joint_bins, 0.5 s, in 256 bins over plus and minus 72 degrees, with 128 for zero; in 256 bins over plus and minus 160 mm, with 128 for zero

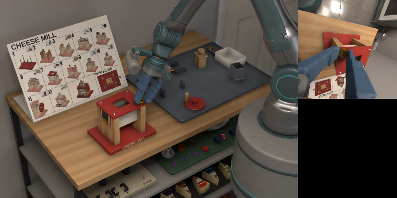R joints -32 23 127 58 23 -14, 396 328 160, 5 42 -90, 10 90 43, 23. Torso joints 269. Base. Camera -759 1073 1165, 67 -46 -59, -56 -83 1

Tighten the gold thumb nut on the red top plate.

127 128 129 130 126 131 0 128 128 128 128
